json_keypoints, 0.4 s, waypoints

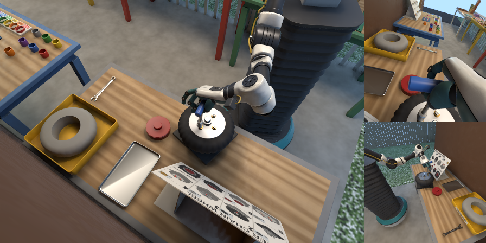R 534 -456 228, 25 -37 -90, -55 -82 18, 2, tips 20 58 114, 20 44 82, 4 106 126, -6 33 56, -23 39 57. Base. Camera 961 -440 887, -51 -7 -86, -13 99 -1
{"arm": {"points": [503.8, -411.7, 335.7, 540.3, -446.4, 226.2, 527.9, -464.7, 230.2], "thumb": [19.9, 57.6, 113.9], "index": [20.4, 44.2, 81.6], "middle": [3.9, 105.9, 125.5], "ring": [-5.5, 33.1, 55.5], "little": [-22.6, 38.6, 57.4]}, "base": [0.0, 0.0, 0.000]}

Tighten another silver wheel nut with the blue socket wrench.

{"arm": {"points": [497.8, -421.8, 339.0, 543.5, -439.6, 229.1, 540.0, -459.0, 232.6], "thumb": [21.8, 74.6, 102.2], "index": [19.3, 40.2, 81.5], "middle": [3.9, 105.5, 125.5], "ring": [-5.4, 34.6, 55.4], "little": [-19.6, 38.6, 53.4]}}
